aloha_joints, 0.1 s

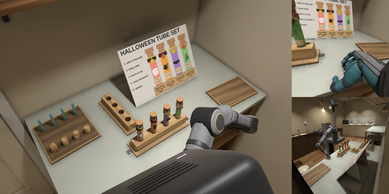R joints 53 66 -36 79 -86 -76 105, 322 -417 18, 35 53 -77, 81 -59 -4, 29, tips 13 10 92, 13 67 92, 5 37 62. Torso joints 597. Base. Camera -71 211 960, 55 -39 -74, -57 -82 0
[0.923, 1.145, -0.628, 1.382, -1.509, -1.330, 1.825, 0.36, 0.013, 0.010, 0.092, 0.013, 0.067, 0.092, 0.005, 0.037, 0.062, 0.597, 0.000, 0.000, 0.000]

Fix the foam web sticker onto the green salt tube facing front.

[0.766, 1.016, -0.687, 1.591, -1.440, -1.074, 1.796, 0.29, 0.013, 0.017, 0.090, 0.014, 0.064, 0.091, 0.005, 0.037, 0.061, 0.597, 0.000, 0.000, 0.000]
